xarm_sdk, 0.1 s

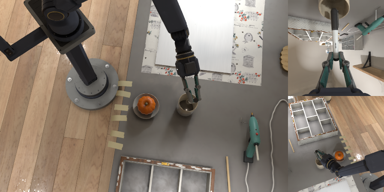R 602 206 217, 84 -33 -43, 36 93 -1, 16. Camera 726 -106 1255, -22 16 -96, 61 80 0
arm.set_servo_cartesian([602.0, 206.4, 216.8, -178.9, 64.3, 159.6])
arm.set_gripper_position(139)

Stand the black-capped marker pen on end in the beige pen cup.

arm.set_servo_cartesian([600.4, 207.7, 185.8, -180.3, 64.0, 158.3])
arm.set_gripper_position(1)
